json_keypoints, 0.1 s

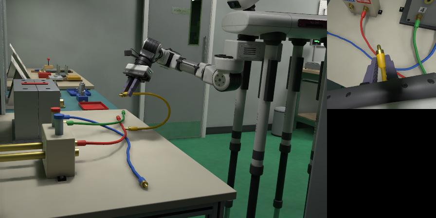R 688 181 1042, 42 44 -79, 72 -70 0, 17. Base. Camera 698 1577 1281, -11 -97 -21, -99 10 6
{"arm": {"points": [637.6, 127.6, 1136.9, 675.0, 193.6, 1042.0, 701.9, 167.5, 1041.9]}, "base": [0.0, 0.0, 0.000]}

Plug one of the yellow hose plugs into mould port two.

{"arm": {"points": [659.6, 78.7, 1128.9, 710.3, 132.8, 1034.0, 722.9, 117.3, 1033.9]}}
